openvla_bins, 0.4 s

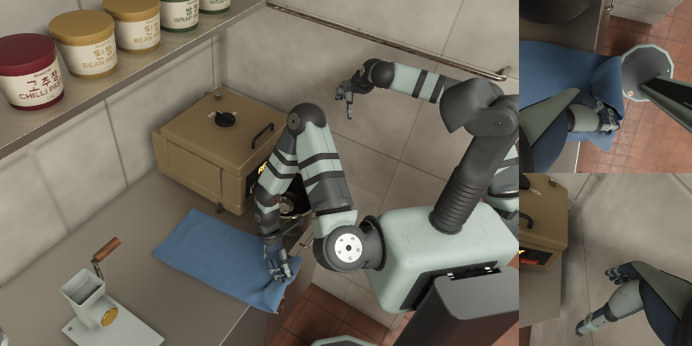R 259 -204 1244, -4 71 70, -19 -70 69, 81, tips 13 -10 103, 18 89 104, 3 90 105, -11 90 102. L 78 295 1164, 41 89 -20, 27 -32 -91, 0, tips 14 -31 107, 20 -42 105, 3 -39 106, -11 -38 102. Camera 1086, 5 -71 -71

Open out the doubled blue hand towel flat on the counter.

128 128 128 128 128 128 255 128 128 128 128 128 128 128 128 128 128 128 128 127 133 133 128 128 128 0 129 120 122 127 131 125 128 129 127 128 126 128
